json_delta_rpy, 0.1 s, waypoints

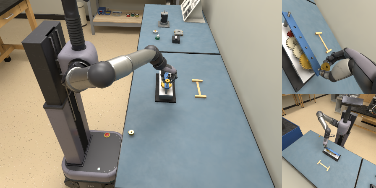R 488 -40 123, -1 0 -100, 96 27 -1, 18, tips 13 23 104, 20 52 106, 5 53 105, -9 36 47. Base. Camera 414 -879 770, -5 75 -66, 100 8 0

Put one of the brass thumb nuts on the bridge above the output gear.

{"arm": {"position": {"x": 0.2, "y": -0.2, "z": -5.9}, "rotation": {"roll": 1.1, "pitch": -0.4, "yaw": 0.0}, "grip": 0.04, "thumb": {"thumb_x": 2.0, "thumb_y": 13.8, "thumb_z": -3.9}, "index": {"index_x": -1.0, "index_y": -8.2, "index_z": -1.9}, "middle": {"middle_x": -0.4, "middle_y": -4.4, "middle_z": -1.5}, "ring": {"ring_x": 0.0, "ring_y": -0.9, "ring_z": -0.1}}, "base": {"forward": -0.7, "left": 0.7, "turn_left": 0.0}}
